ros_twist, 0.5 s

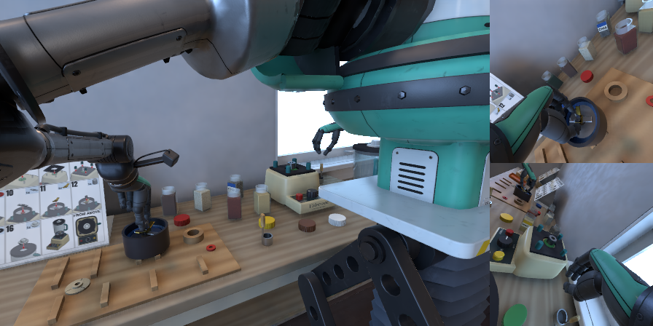R 539 -271 150, 12 24 -96, 42 87 26, 10, tips 15 35 124, 21 59 125, 4 60 125, -12 60 122, -27 62 109. L 366 402 78, 0 1 -100, -98 20 0, 14, tips 15 -27 124, 15 -68 126, 6 -43 74, -10 -40 66, -21 -39 59. Base. Camera -214 372 343, 90 -36 -24, -38 -92 -3

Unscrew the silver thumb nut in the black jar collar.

right_twist: {linear: {x: 0.000, y: 0.000, z: 0.000}, angular: {x: 0.00, y: 0.00, z: 0.00}}
right_gripper: {position: 0.010}
right_thumb: {thumb_x: 0.000, thumb_y: 0.000, thumb_z: 0.000}
right_index: {index_x: 0.000, index_y: 0.000, index_z: 0.000}
right_middle: {middle_x: 0.000, middle_y: 0.000, middle_z: 0.000}
right_ring: {ring_x: 0.000, ring_y: 0.000, ring_z: 0.000}
right_little: {little_x: 0.000, little_y: 0.000, little_z: 0.000}
left_twist: {linear: {x: 0.001, y: -0.001, z: 0.003}, angular: {x: -0.01, y: 0.01, z: -0.82}}
left_gripper: {position: 0.014}
left_thumb: {thumb_x: 0.000, thumb_y: 0.000, thumb_z: 0.000}
left_index: {index_x: 0.000, index_y: 0.000, index_z: 0.000}
left_middle: {middle_x: 0.000, middle_y: 0.000, middle_z: 0.000}
left_ring: {ring_x: 0.000, ring_y: 0.000, ring_z: 0.000}
left_little: {little_x: 0.000, little_y: 0.000, little_z: 0.000}
cmd_vel: {linear: {x: 0.000, y: 0.000}, angular: {z: 0.000}}
